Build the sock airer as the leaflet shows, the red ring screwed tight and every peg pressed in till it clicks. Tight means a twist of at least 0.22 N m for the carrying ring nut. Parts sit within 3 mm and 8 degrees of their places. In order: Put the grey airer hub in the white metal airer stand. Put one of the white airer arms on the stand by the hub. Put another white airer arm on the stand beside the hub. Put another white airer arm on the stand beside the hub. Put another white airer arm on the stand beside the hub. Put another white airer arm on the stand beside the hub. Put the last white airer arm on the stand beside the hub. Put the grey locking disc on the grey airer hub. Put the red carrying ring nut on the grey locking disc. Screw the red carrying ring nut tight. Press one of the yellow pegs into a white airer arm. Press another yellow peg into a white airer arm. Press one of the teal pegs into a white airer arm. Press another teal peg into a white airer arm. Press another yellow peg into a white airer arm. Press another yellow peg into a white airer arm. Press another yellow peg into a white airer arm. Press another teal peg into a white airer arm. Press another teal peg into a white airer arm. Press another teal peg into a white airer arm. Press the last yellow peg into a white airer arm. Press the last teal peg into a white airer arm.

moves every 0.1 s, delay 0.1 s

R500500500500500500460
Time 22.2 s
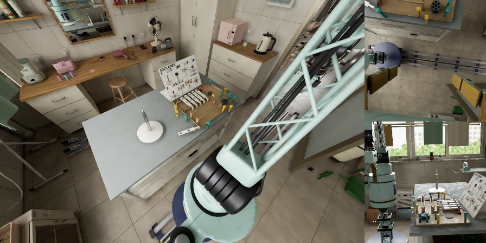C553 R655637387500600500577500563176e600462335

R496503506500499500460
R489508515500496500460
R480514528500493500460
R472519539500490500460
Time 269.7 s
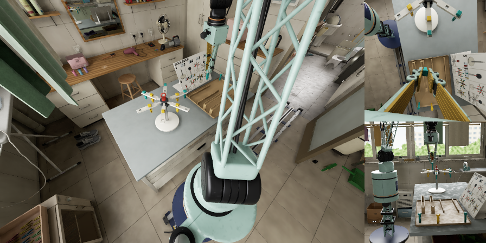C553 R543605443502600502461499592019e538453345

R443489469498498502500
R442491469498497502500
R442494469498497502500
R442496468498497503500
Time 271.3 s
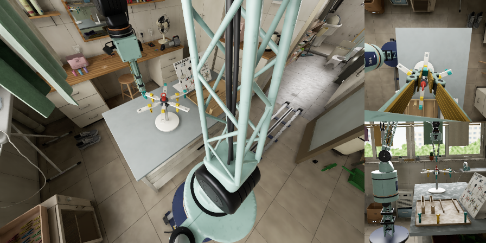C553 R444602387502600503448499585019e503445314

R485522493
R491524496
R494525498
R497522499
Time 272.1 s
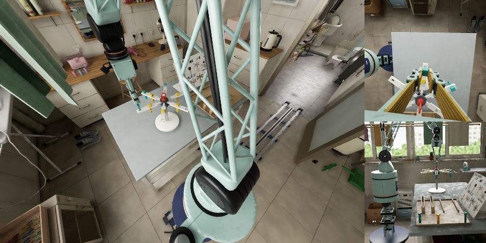C553 R435619383500600501447499585019e492450322

hold
hold
hold
R500504500
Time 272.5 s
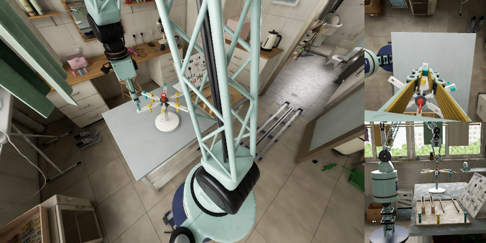C553 R435619383500600501447499585019e492450322

R500508500
R500509501500499500500
R500507500
R500504500500500500500
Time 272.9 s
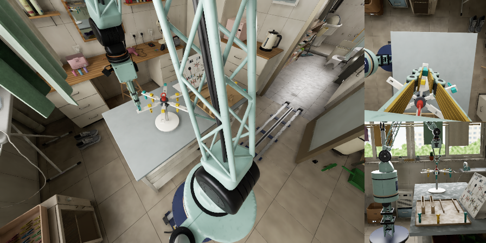C553 R435622383500600501446499584019e491451323

hold
hold
R500509500
R500519500
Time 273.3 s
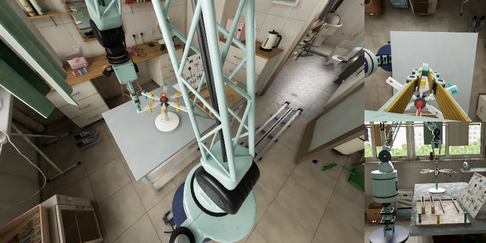C553 R435623383500600501447499585019e490452324

R500525500
R500523499
R500519500
R500514500
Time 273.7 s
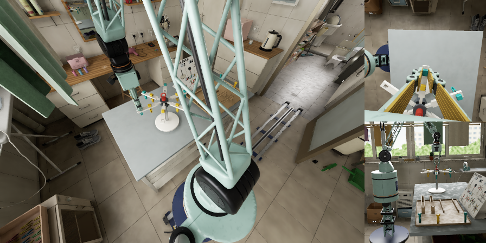C553 R435632383500600500447500585019e485455329

R501510500
R500509500
hold
hold
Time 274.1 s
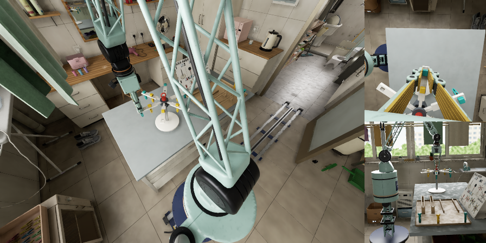C553 R435637383501600501447500585019e482457332

R501502500
R501500500499500501514
R501500500499500501512
R500501500500500500500
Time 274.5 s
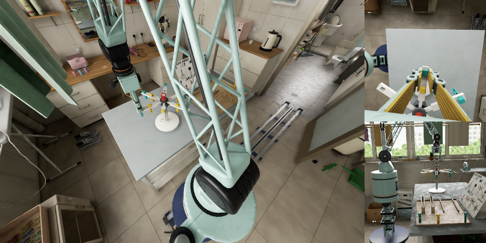C553 R435636383500600500447500585020e483457332

hold
hold
hold
hold
hold
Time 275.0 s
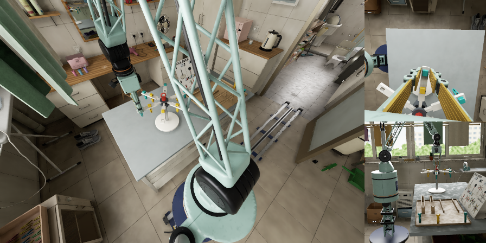C553 R435637383500600501447500585031e482457332

hold
R501486500
R503472501
R512459505
R521455512500500500503
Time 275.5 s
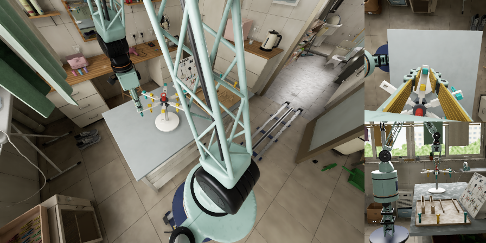C553 R435633383500600501447499585031e486454328

R536462518499502500500
R550475524499504499500
R557489529499504499500
R560496529500504498500
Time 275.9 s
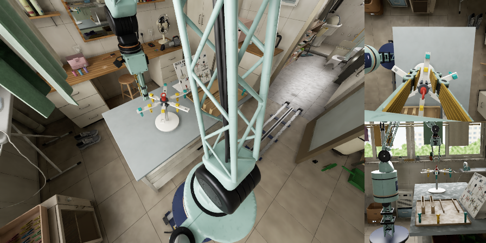C553 R451615390499600501449499586034e502448322

R561499529501504498500
R560500530501503498500
R561499530501503497500
R560499530501504497500
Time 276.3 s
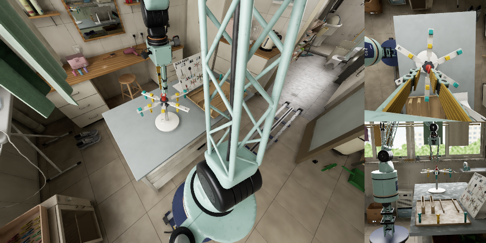C553 R477613403497600500454499589034e513447326

R560499529501504497500
R562500528501504496500
R561502529501504496500
R560504530501504497500
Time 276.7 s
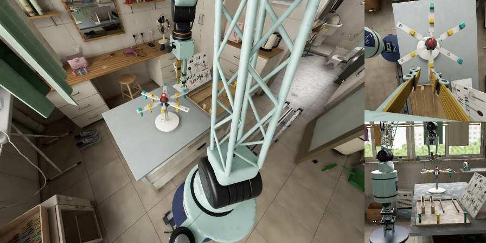C553 R500612415497600499458499591034e524448333

R561506530501503497500
R561508529501503497500
R560510529501504497500
R560512529501504496500
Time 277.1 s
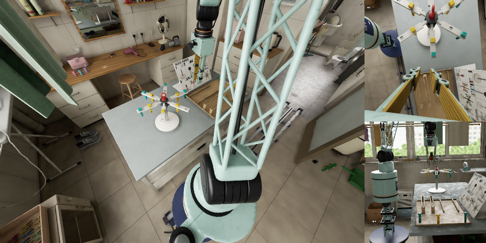C553 R526614428497600499463500593034e534452343

R560515530502504496500
R559517529502504497500
R559519528501504497500
R558521528501504497500
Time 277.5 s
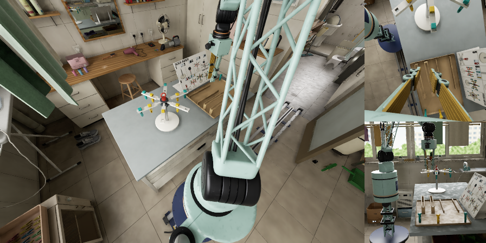C553 R555620442498600499469501595034e546458355

R558524528502503498500
R557525528502503498500
R556526528502504497500
R556527528502504497500
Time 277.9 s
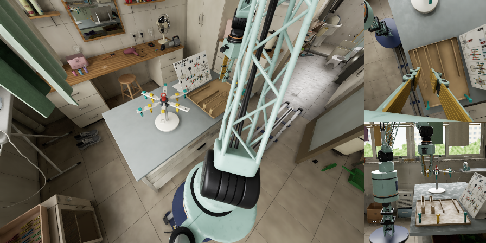C553 R580630455498600498474501597034e560469369

R556528526502503497500
R556529527502503498500
R556528527502504498500
R557528527502504497500
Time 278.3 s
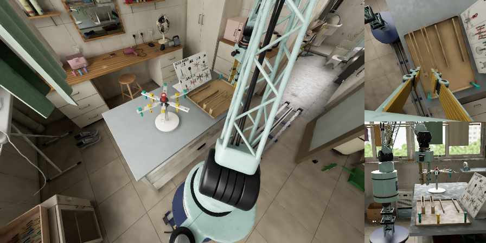C553 R604642467498600498479502598034e575483382

R556529527502504497500
R555529528503503498500
R556528527503503498500
R554529526502504498500
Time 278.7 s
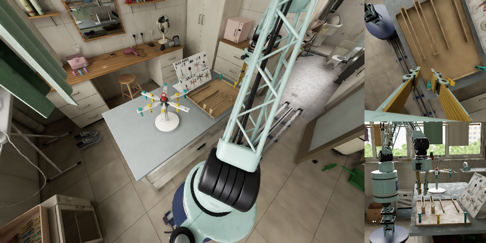C553 R629654479498600498485502599034e590501393

R545531522502503498500
R535532517503502497500
R520527510503501497500
R508521505
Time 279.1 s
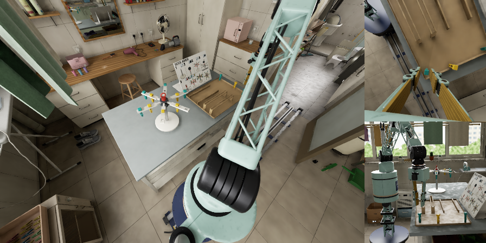C553 R648666488498600498489502599034e603521401

R501512502
hold
hold
R500500500
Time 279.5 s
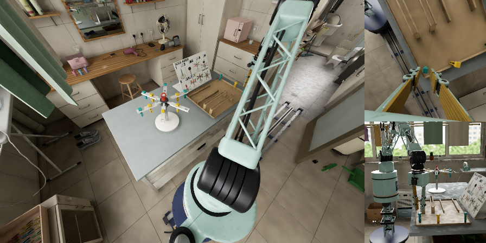C553 R650672490500600499490501599034e604524402

hold
hold
hold
R501508500500501500500
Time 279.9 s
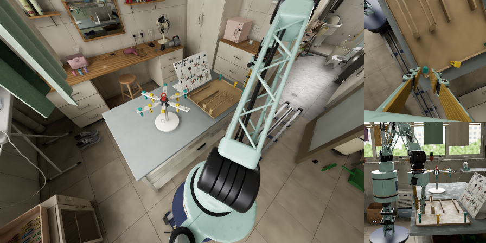C553 R651672490500600500489500599034e604524402

R501515500
R501518500
R500514500
R500507500
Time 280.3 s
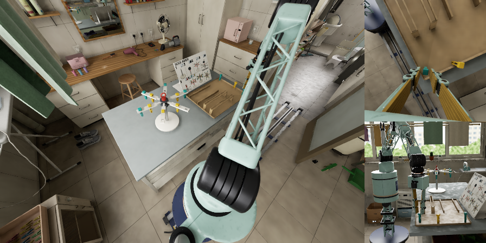C553 R651678489500600499490501600034e605527403

hold
hold
R500500500500500500466
hold
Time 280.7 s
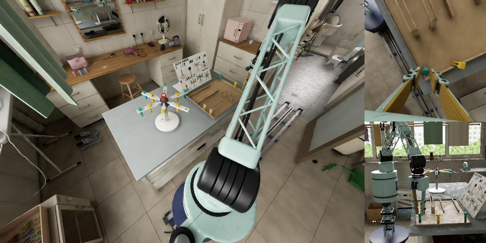C553 R651679490500600500490500600034e605528404

hold
hold
hold
hold
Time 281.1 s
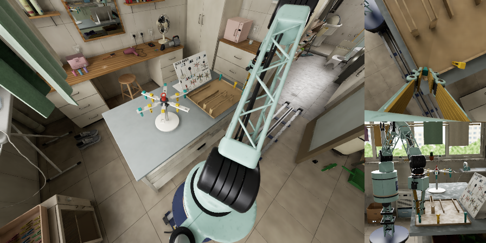C553 R651679490500600500490500600019e605528404

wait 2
R500487500
R500473500
R500461500
R500459500
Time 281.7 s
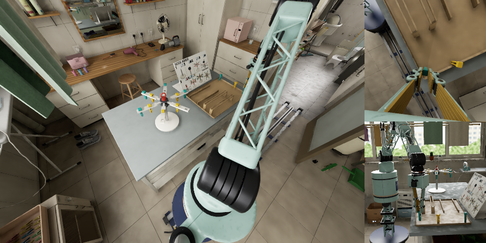C553 R651673490501600500490500600019e604524402

R500467500
R500478500
R500491501
hold
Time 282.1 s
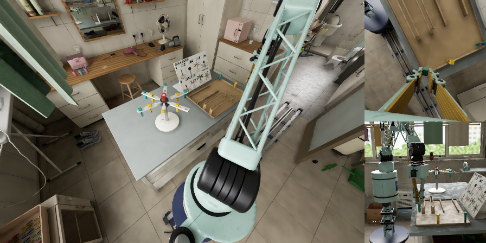C553 R651660490501600500490500600019e602517399

hold
hold
R491496493501501500500
R479493484500503500500
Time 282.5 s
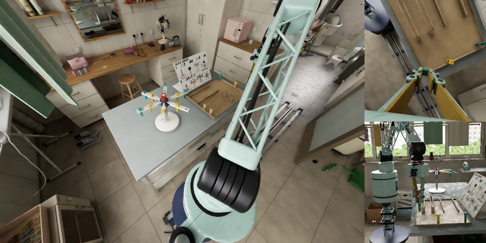C553 R651658490500600500490500600019e602517399

R465487475500504500500
R456485469499505500500
R451483465499505501500
R450482464498505502500
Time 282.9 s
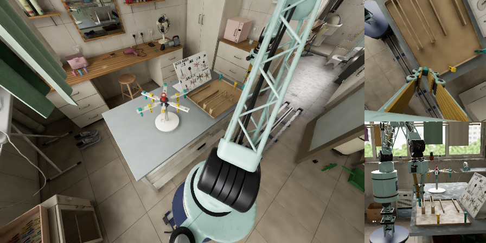C553 R637654479501600502496498600019e593501391

R450482463497506502500
R450483464497506502500
R449483464497506502500
R449483464497506502500
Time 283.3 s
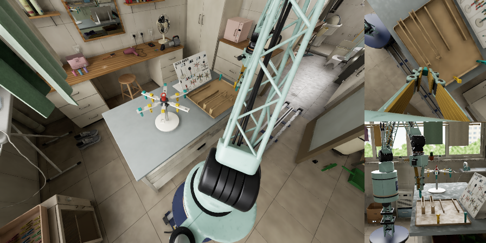C553 R615646463502600503505497600019e580483380

R449483464497506502500
R450483464497505502500
R450483464497505502500
R449483463497506502500
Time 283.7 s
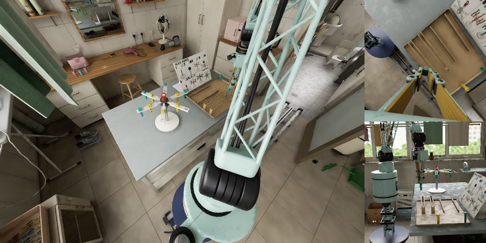C553 R592639447502600502514498599019e566469367

R449483464497506502500
R450483464497506503500
R450484464498506503500
R449484464498506502500
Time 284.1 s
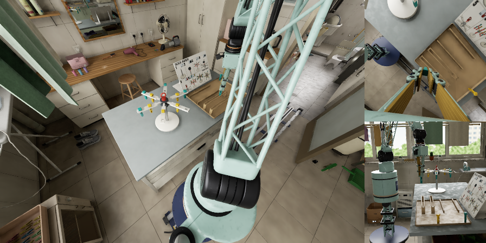C553 R573632432502600501522498598019e553458353

R449483464498505502500
R449483464497505502500
R450483464497506503500
R449483464497506503500
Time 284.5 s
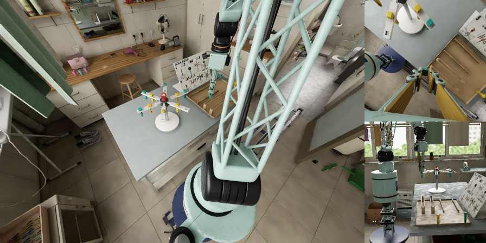C553 R551625416502600502531498595019e541449337

R449483464498506503500
R450484465498506503500
R452484466498505503500
R456486469497504503500
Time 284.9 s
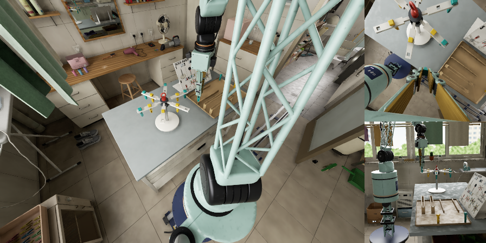C553 R526617398503600502541497591019e532443320

R465495476497504503500
R476506484497503503500
R487513492
R495515497
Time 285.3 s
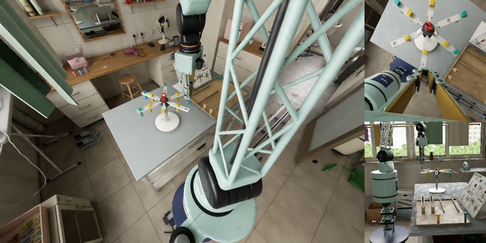C553 R510615386502600501546498589019e527441311

R499510501
hold
hold
hold
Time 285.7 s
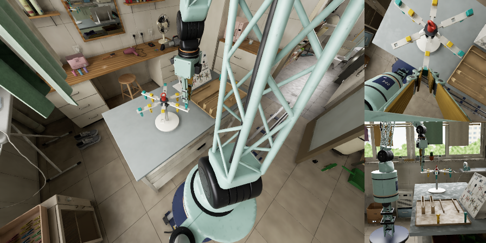C553 R509619386500600499546501589019e527442315

hold
R499504500500501501500
R499507500499501501500
R500508501499500501500
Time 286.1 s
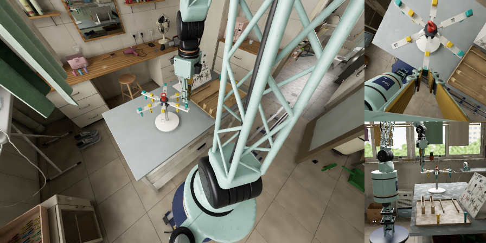C553 R509619386499600499547501588019e526442316

R500507501
hold
R500501500
hold
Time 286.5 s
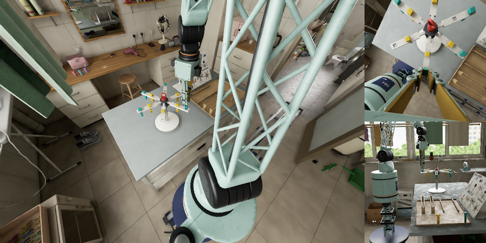C553 R509622386499600498547503588019e526443319

hold
R500509500
R500519500
R500524500
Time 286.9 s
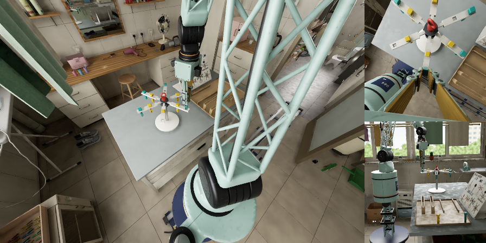C552 R509624386499600498547502588019e526444321

R499524499
R500519500
R500514501
R500510500
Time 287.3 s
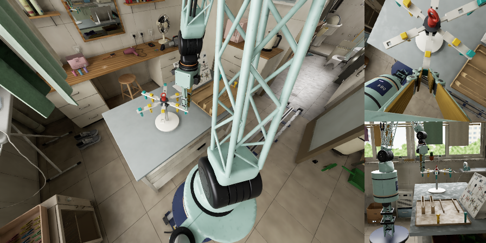C553 R509634386499600498547503588019e523447330

R500509500
R500505500
hold
hold
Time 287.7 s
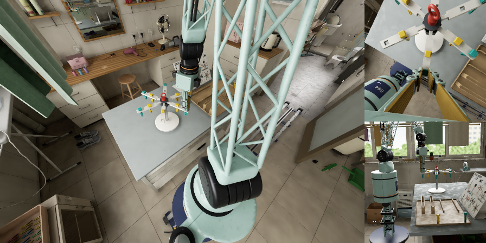C553 R509637386498600499547502588019e523448333

R499501501
R499500501499500499514
R499500500499500499512
R499500500500500500500
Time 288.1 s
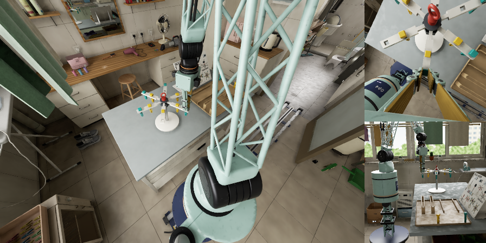C553 R509636386499600498547502588019e523448333

hold
R500500501
hold
R500500500
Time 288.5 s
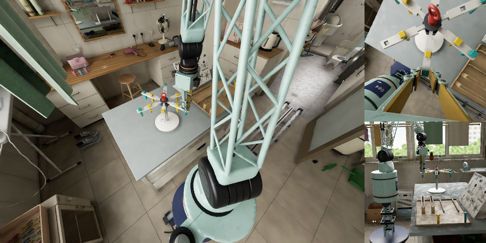C553 R509636386499600498547502588031e523448333

hold
hold
R502488502
R505478505
R513479512500499500500
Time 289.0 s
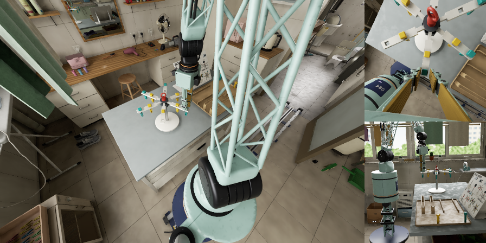C553 R509633386499600498547502588031e523447331

R522490523500497500503
R533502534499496500500
R541510541500495499500
R544514546501495499500
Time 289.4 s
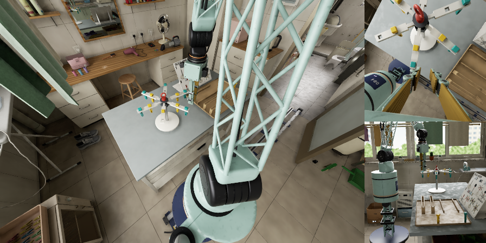C552 R518629396498600498543503590034e529447332

R545513545501495498500
R546513545501495498500
R545514546502495498500
R546514545503495497500
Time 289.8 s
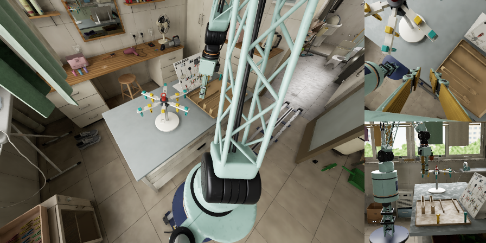C553 R540636418497600496535505594034e538455349

R545514545503495497500
R545514545502495497500
R545514545502495498500
R545514545503495498500
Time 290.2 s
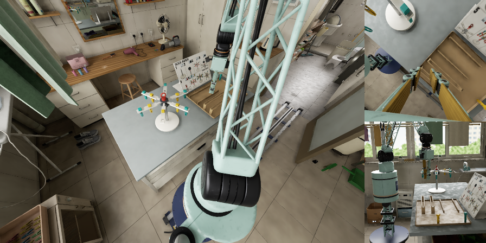C553 R559641438498600497527504596034e549465365

R546514546503495498500
R545514546503495498500
R545514546503495498500
R545514546503495498500
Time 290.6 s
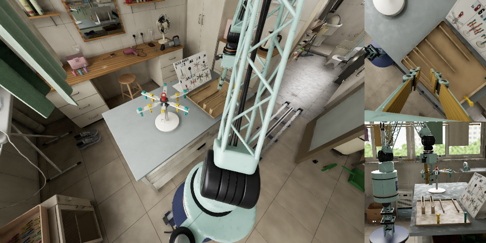C553 R579647459498600497519503598034e560477379

R545514546503495498500
R545514545503495498500
R545514545503495498500
R545515546503495498500
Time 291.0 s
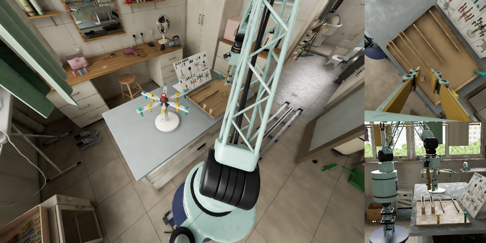C553 R598652479498600497512503599034e572492392

R546515546503495498500
R546515545503494498500
R545515545503494498500
R543515545504495498500
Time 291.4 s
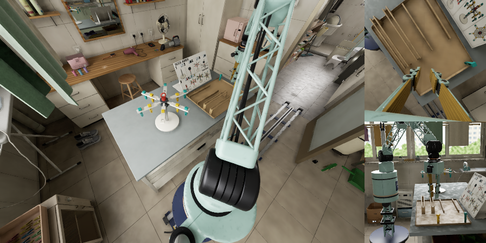C553 R618658499498600497503503600034e583512404

R541515543504496498500
R535518536503496498500
R527523528503497498500
R516524516
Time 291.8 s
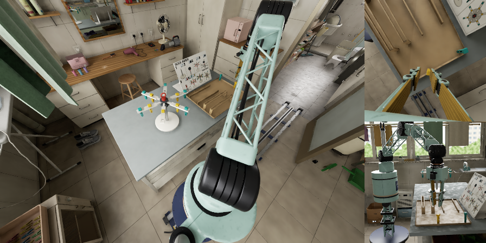C553 R633664514499600498497502600034e593537414

R506520507
R501512503
R500504501502499499500
hold
